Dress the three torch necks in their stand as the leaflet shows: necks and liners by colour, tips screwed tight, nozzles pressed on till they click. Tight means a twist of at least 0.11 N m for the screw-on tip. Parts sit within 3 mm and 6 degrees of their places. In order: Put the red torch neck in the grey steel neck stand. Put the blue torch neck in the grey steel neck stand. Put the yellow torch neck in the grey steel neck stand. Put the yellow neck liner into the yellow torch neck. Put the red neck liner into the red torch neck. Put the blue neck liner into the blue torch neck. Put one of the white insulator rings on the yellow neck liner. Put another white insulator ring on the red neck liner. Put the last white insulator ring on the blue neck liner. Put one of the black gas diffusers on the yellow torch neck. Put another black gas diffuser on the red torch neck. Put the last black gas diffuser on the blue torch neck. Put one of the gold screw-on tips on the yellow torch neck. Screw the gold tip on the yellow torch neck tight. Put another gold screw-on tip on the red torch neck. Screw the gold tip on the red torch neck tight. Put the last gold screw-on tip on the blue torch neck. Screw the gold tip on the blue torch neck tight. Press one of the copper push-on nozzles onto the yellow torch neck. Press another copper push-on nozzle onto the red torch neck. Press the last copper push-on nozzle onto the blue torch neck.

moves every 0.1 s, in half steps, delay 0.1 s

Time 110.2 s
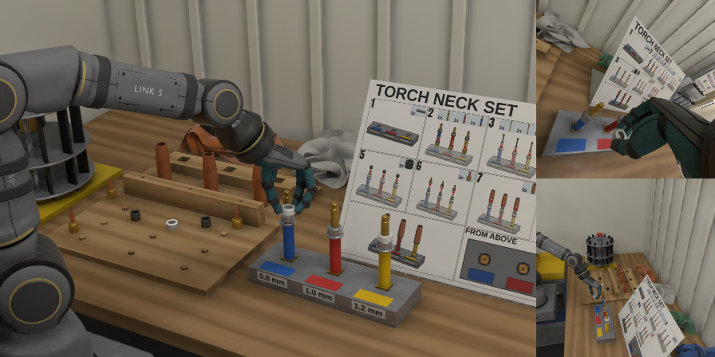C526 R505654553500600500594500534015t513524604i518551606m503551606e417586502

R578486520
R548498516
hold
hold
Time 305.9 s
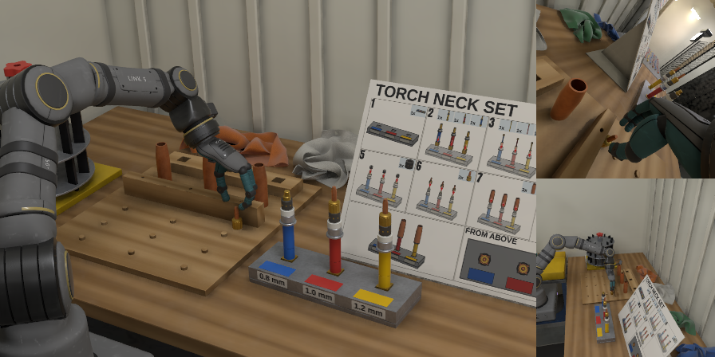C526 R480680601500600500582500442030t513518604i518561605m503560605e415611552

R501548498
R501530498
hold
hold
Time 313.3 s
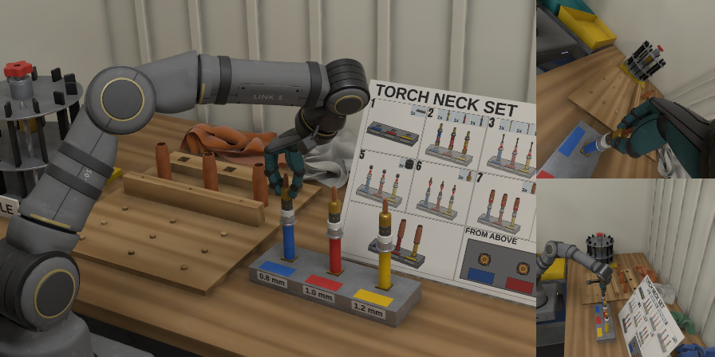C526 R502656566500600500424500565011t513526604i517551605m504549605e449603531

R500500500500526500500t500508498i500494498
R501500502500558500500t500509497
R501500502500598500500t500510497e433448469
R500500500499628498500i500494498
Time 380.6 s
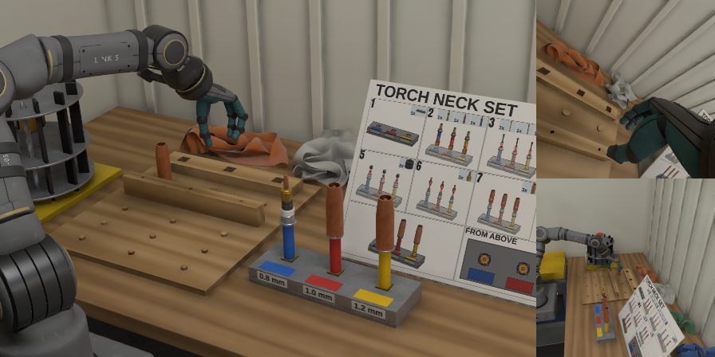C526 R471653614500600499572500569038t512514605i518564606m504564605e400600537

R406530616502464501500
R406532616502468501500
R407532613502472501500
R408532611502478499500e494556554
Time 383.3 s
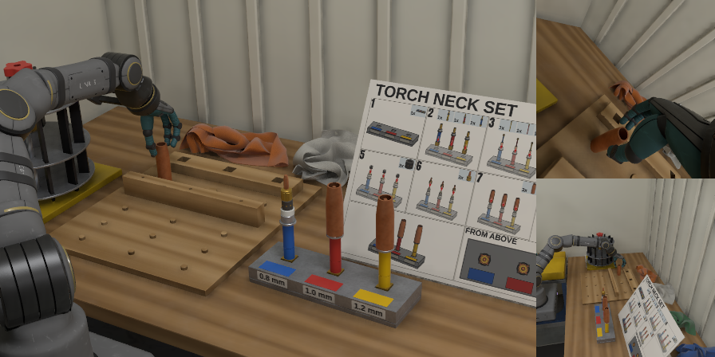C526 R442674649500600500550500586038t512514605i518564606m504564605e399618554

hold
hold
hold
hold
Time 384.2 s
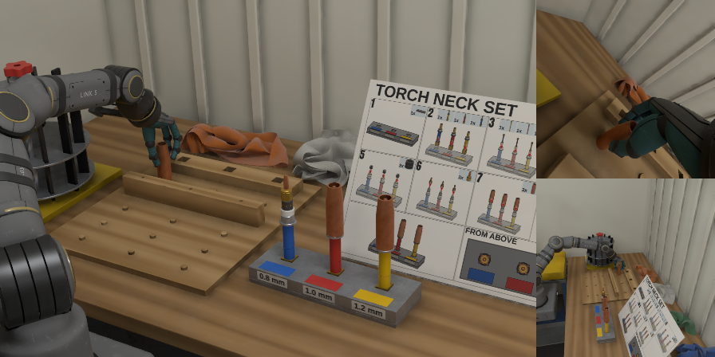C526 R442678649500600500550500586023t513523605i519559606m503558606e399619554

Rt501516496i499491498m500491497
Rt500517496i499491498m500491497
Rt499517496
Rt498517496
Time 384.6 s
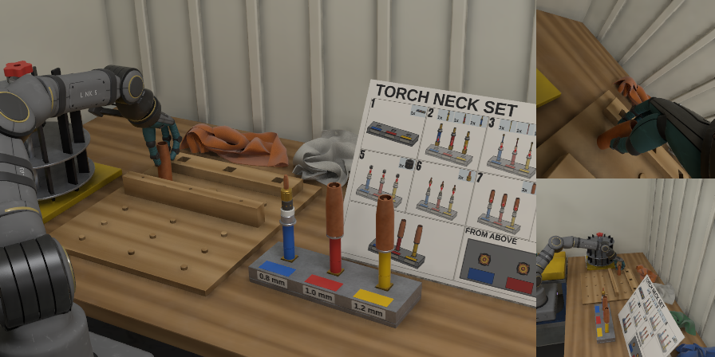C526 R442678649500600500550500586019t513524606i519557606m502555605e399619554

Rm501492497
Rt500517495
hold
hold
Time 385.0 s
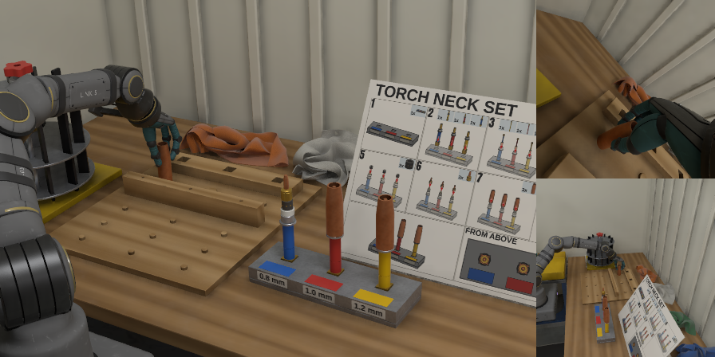C526 R442678649500600500550500586019t511524606i519556606m503555605e399619554

R504482499
R507464494
R524442473
R543430445
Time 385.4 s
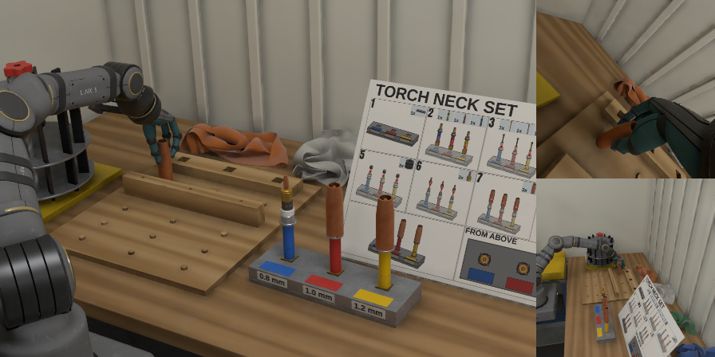C526 R443674648500600500550500586019t511524606i519556606m503555605e399617553

R562424416e506430446
R573424399
R581428388
R584430383
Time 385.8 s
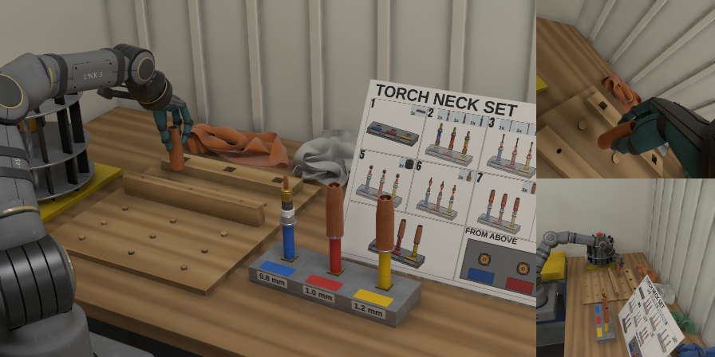C526 R452663635501600500550499586019t511524606i519556606m503555605e401606544

R587434380
R587436380
R588438378e538444421
R588438378
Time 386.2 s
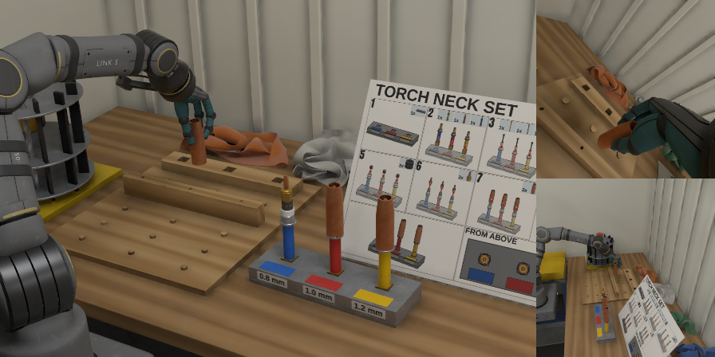C526 R465653617501600501550499587019t511524606i519556606m503555605e406595532

R588440378
R588440378
R590442377e546470419
R590444377e540478429
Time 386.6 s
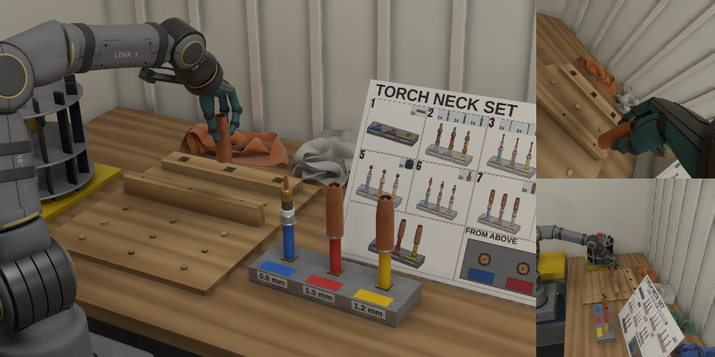C526 R478644599501600501550499587019t511524606i519556606m503555605e413589519

R590448377e529486446
R590450377
R587454380
R584460385
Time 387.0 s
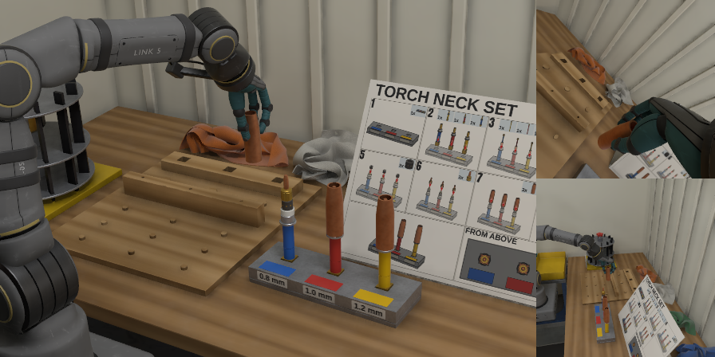C526 R492636580500600500550500587019t511524606i519556606m503555605e417587512

R571474403
R556488424
R535498453
hold
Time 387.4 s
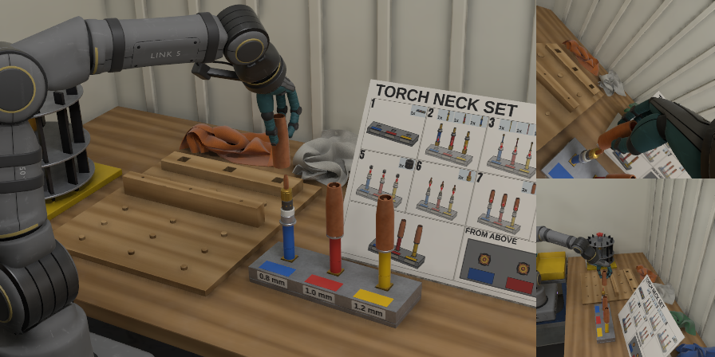C526 R501633568500600500550500587019t511524606i519556606m503555605e420587509

hold
hold
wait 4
R499500502
hold
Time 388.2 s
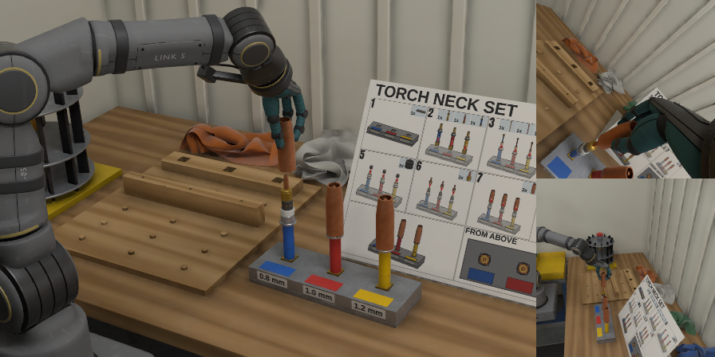C526 R502633566500600500550500586019t511524606i519556606m503555605e421587508

hold
hold
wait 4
R499504498
R498510499
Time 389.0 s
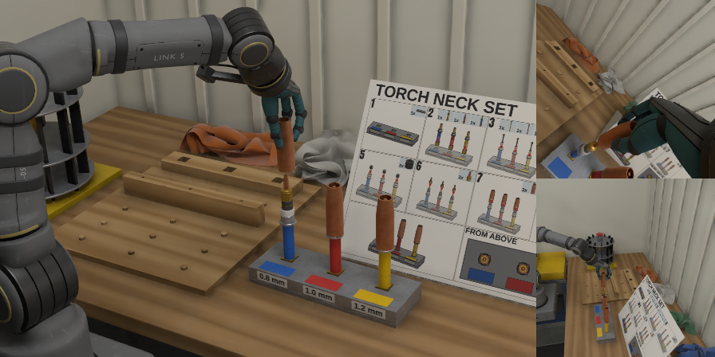C526 R502634566500600500550500586019t511524606i519556606m503555605e421587509

R498522499
R498532499
R500544500
R500554500
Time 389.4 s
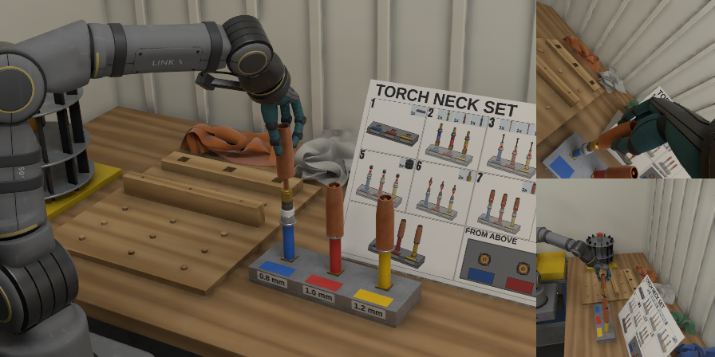C526 R501638566500600500550500586019t511524606i519556606m503555605e420587509

R502558499
R502556499
R500548500
R500538500
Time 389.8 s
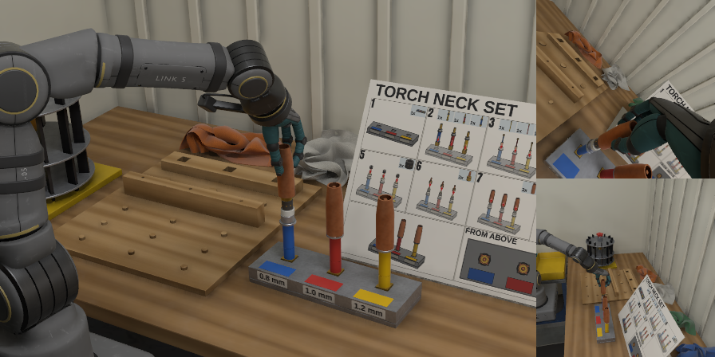C526 R502647566500600500550500587019t511524606i519556606m503555605e422587508

R500528500
R502522499
R502518501
R501518502
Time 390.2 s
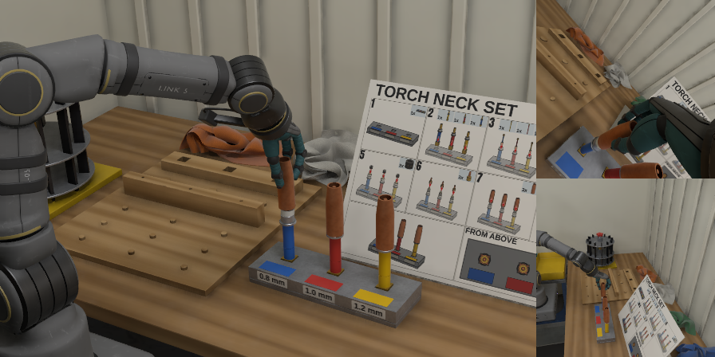C526 R502651566500600500550500586019t511524606i519556606m503555605e423587507

R501518502
R502520499
R502520499
R502520499
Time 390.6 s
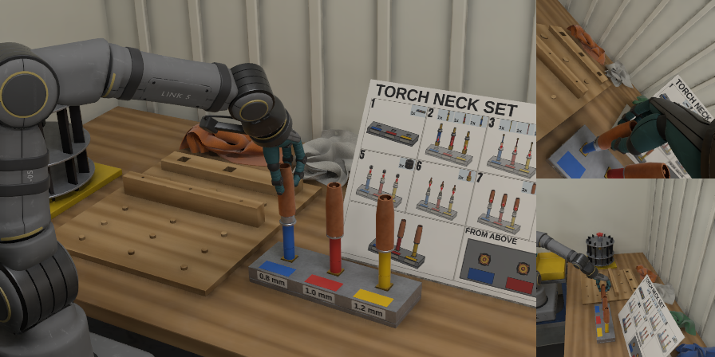C526 R501653566500600500550500587019t511524606i519556606m503555605e424587506

R502518499
R502516499
R502514499
R502512499
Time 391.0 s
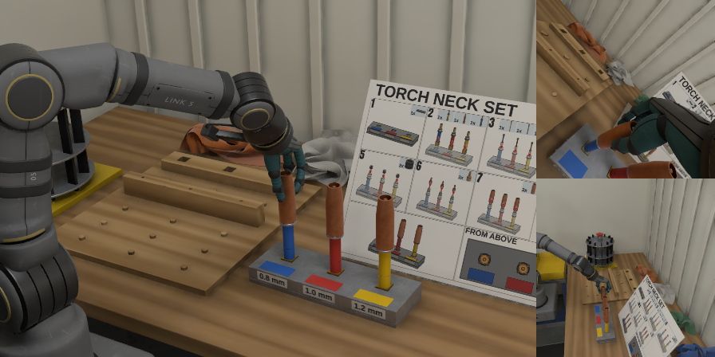C526 R502656566501600500550500586019t511524606i519556606m503555605e426587505

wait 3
R500508500t501513497i499494499m501494498
Rt500504499i500498499m500498499
Rt500499500i500501500m500501500
Rt500499500i500501500m500501500
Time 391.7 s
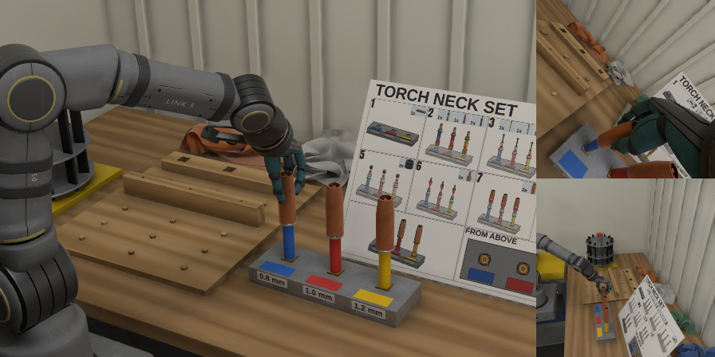C526 R502657566501600500550500586020t511524606i520557606m503556605e427587504

Rt500498500i500502500m500502500
Rt500498500i500502500m500502500
Rt500494499i500505500m500506500
Rt501490499i499509500m500511500
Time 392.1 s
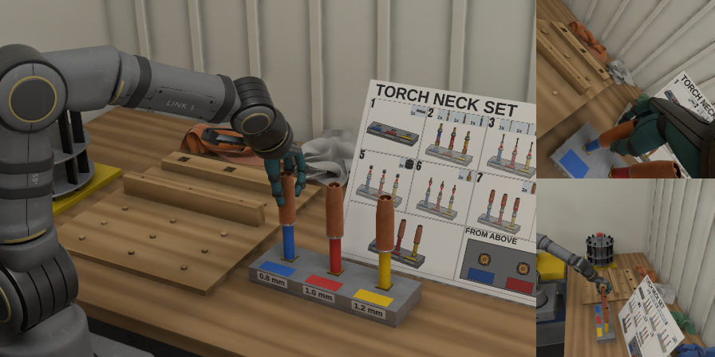C526 R502658566500600500550500586025t511521606i520559606m502558605e427587504

Rt501487499i499513500m501514500
Rt501488499i499511499m501512500
Rt501493499i499506499m501506500
Ri499501500m500501500
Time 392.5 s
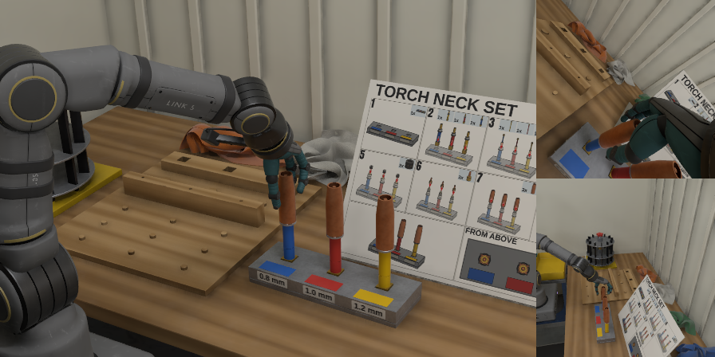C526 R502658566500600500550500586049t512510605i519571606m503571605e427587504

R502496501i499499500
R501480502
R501458502
R500424500e465500524
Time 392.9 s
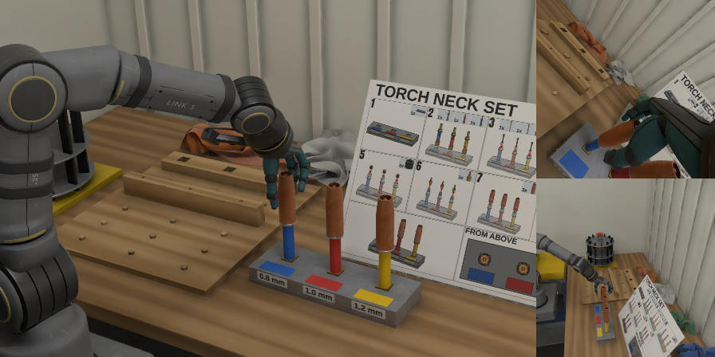C526 R502656566500600500550500586053t513507604i518572605m503573605e425587505

R499396498e458500528
R486374487e442504539
R468368474e426508548
R442388456e403514554
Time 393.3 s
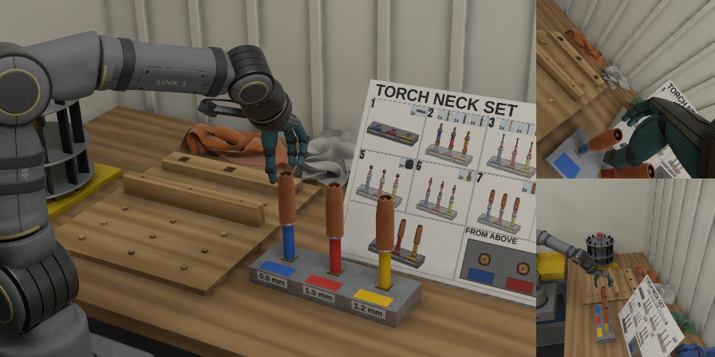C526 R501641565501600500550500586053t513507604i518572605m503573605e417587511

R422412443e391524557
R419444442e399530553
R430468449e418530542
R454486467
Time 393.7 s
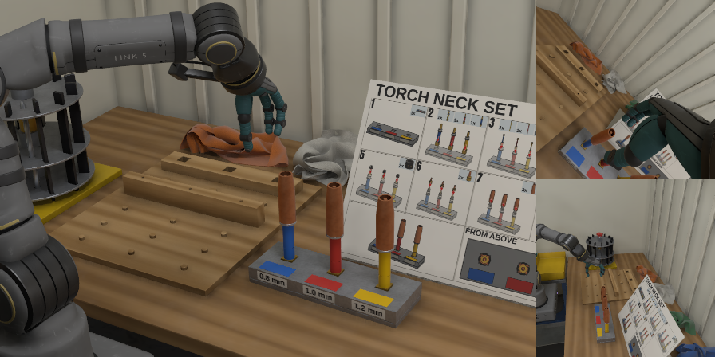C526 R490628557501600500550499586053t513507604i518572605m503573605e402591519

R476496482
hold
hold
hold
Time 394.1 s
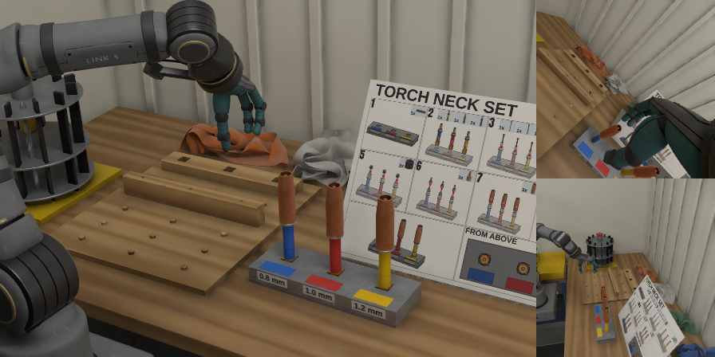C526 R486627554501600500550500587053t513507604i518572605m503573605e399592520

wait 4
R504502499
hold
hold
hold
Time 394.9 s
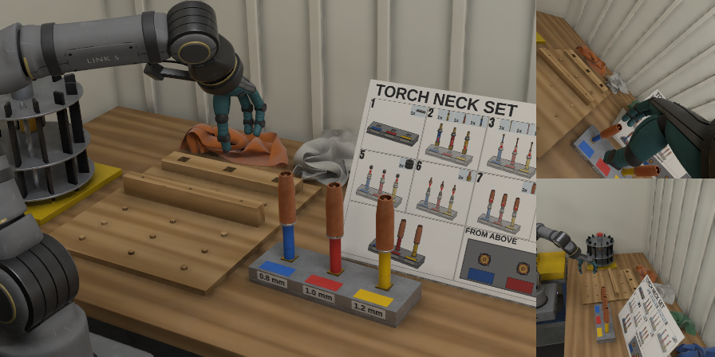C526 R486627554500600500550500586053t513507604i518572605m503573605e399592520

hold
hold
hold
hold
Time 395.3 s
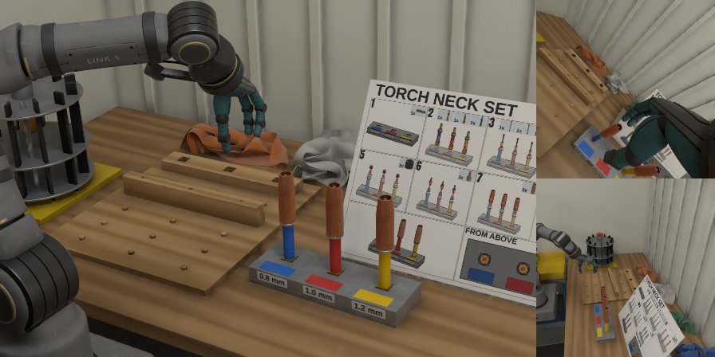C526 R486627554500600500550500586053t513507604i518572605m503573605e399592520

hold
hold
hold
hold
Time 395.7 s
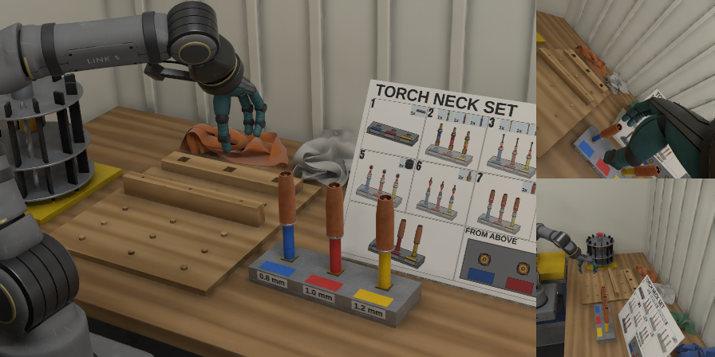C526 R486627554500600500550500586053t513507604i518572605m503573605e399592520

done
